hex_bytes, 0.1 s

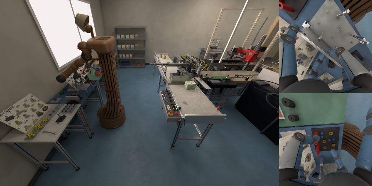R -1042 902 2024, 0 100 -1, 67 0 -75, 60, tips 0 -40 178, 146 0 157, 0 40 179, -146 0 157. L -1089 935 1640, 0 100 0, 100 0 3, 2, tips 0 10 178, 116 0 177, 0 -12 178, -119 0 176. Base. Camera 1101, 0 58 82, 100 0 0

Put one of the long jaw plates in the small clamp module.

800800800800800800B0F80080080080080080080080080080080080080080288C800800800FFF800800800800800800800800800800800800800800800
